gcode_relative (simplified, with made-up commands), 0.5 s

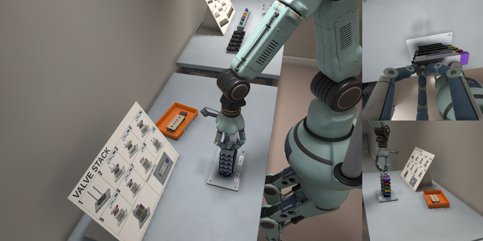R 286 198 179, -1 0 -100, -64 -77 1, 21, tips 0 -18 146, 17 9 146, -16 9 146. Base. Camera 208 827 887, 27 -68 -68, -95 -31 -6

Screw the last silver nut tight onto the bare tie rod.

G91 G1 X0.8 Y-0.2 Z-0.3 A0.1 B-0.1 C30.4 S31.1
M100 (thumb) 0.0 -18.7 6.7
M100 (index) 22.2 10.0 9.6
M100 (middle) -22.0 13.0 10.3
